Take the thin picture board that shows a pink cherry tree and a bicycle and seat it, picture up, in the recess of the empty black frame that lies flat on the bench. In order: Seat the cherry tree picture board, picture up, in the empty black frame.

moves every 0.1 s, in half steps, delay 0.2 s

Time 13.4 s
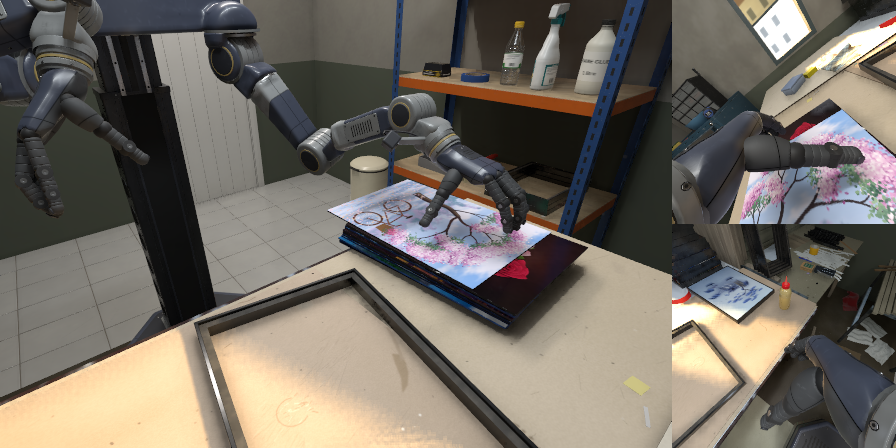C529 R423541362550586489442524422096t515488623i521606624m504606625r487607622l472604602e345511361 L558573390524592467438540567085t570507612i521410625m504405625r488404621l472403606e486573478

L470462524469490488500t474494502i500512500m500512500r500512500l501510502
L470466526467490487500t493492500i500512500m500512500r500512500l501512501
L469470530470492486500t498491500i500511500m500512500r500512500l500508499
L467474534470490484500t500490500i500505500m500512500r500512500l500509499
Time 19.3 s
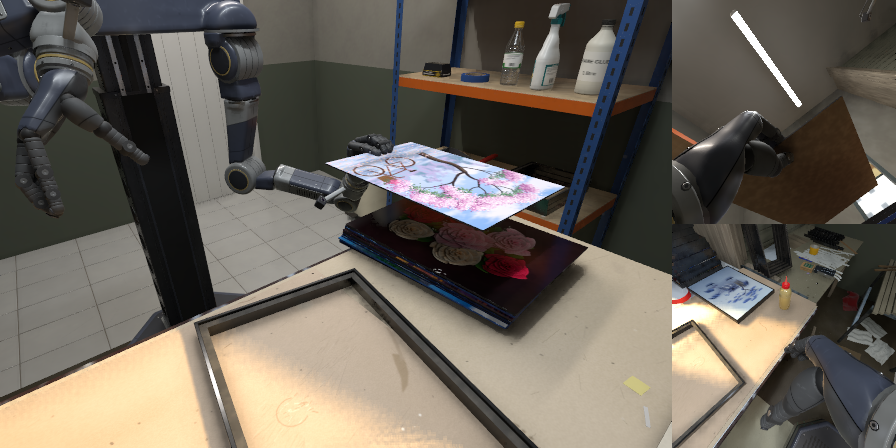C529 R423541362550586489442524422096t515488623i521606624m504606625r487607622l472604602e345511361 L520561439549472418528595484000t516458624i521446626m503448624r487450621l473448609e434594500

L484500486498502500500t504458473i497530484m502509495l500501500
L468500467498504500500
L451500447500504500500
L441502431500506500500
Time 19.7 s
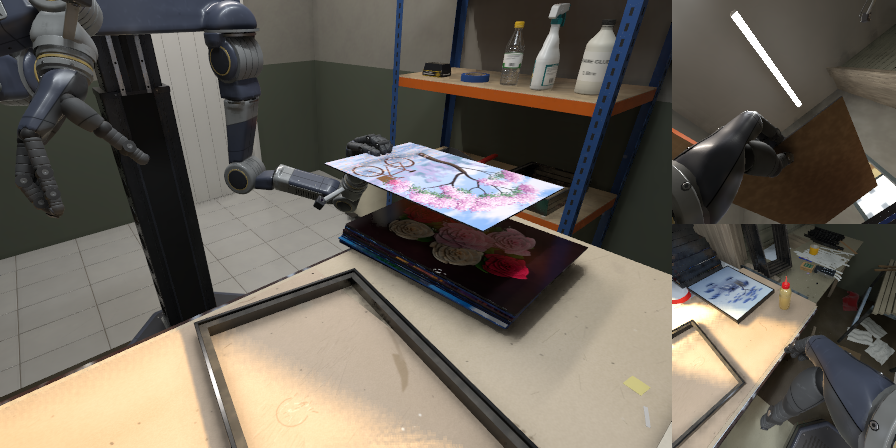C529 R424541362550586489442524422096t515488623i521606624m504606625r487607622l472604602e345511361 L518561436549472417528595484000t516458624i521446626m504448624r487450621l473448609e433594501

L438504426500506500500
L438506424502506500500
L440508425502508500500
L442510425500508502500
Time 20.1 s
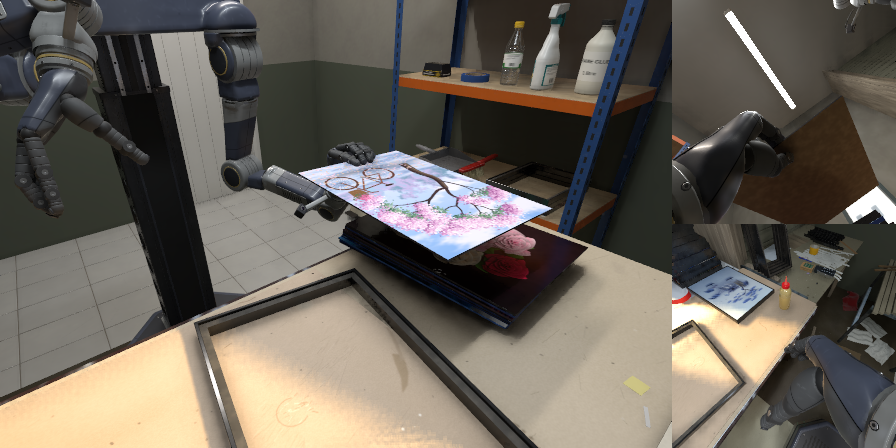C529 R423541362550586489442524422096t515488623i521606624m504606625r487607622l472604602e345511361 L506561421546473415526595484000t517458624i521446626m505448624r487450621l473448609e431594505

L444512423502506502500
L445512421502506500500
L445512421502508500500
L447518422502508502500t503459473i497530483r501505498l500501500
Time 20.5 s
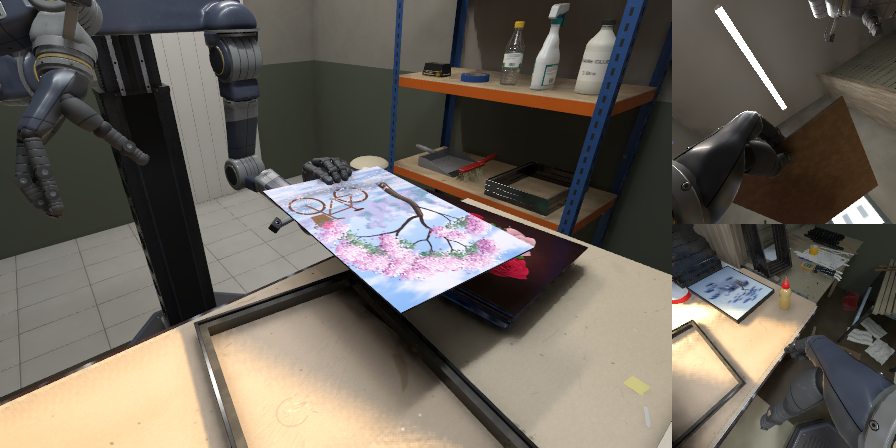C529 R423541362550586489442524422096t515488623i521606624m504606625r487607622l472604602e346511361 L493564403542476412523596485000t517458624i521446626m505448624r487450621l473448609e435594504

L448520424502508502500
L450522424502508500500
L455524433502506500500
L463524446500506500500
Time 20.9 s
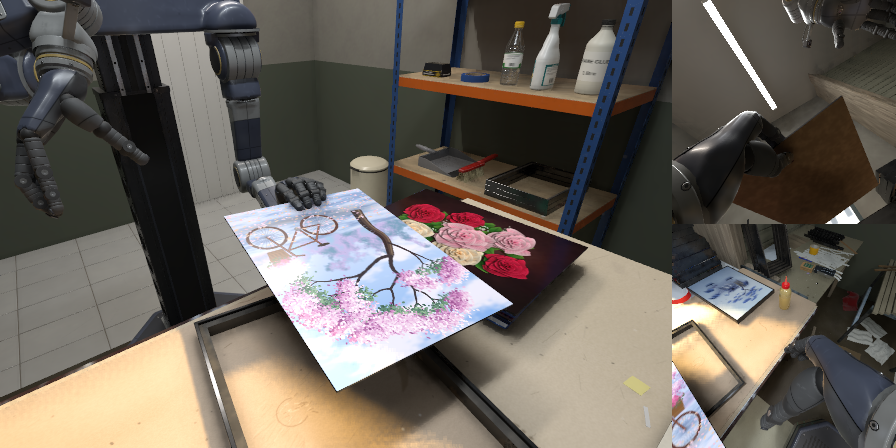C529 R423541362550586489442524422096t515488623i521606624m504606625r487607622l472604602e346511361 L481568386537479409520597486000t517458624i521446626m505448624r487450621l473449609e441594497

L471522460500504500500t502459474i497530483m500508496l501502499
L478520471500502500500
L486516482500502500500
L491512493
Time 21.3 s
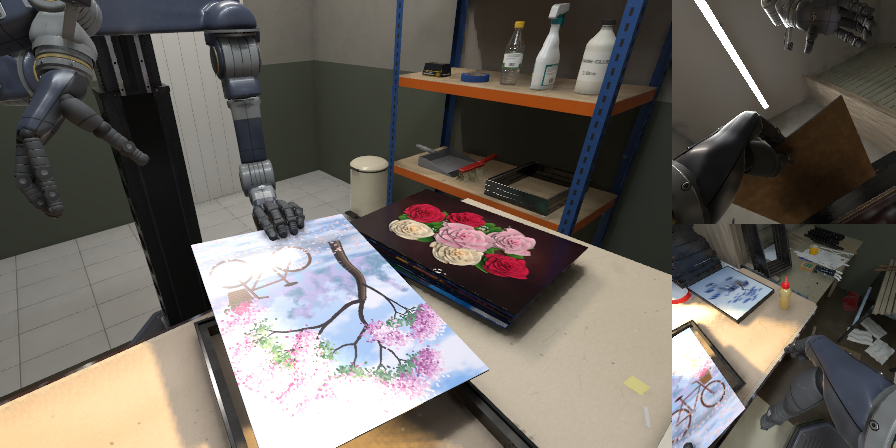C529 R423541362550586489442524422096t515488623i521606624m504606625r487607622l472604602e345511361 L474573374534481408519597487000t516458624i521446626m505448624r487451621l473449609e445594489

L494508497
L498504500
hold
hold
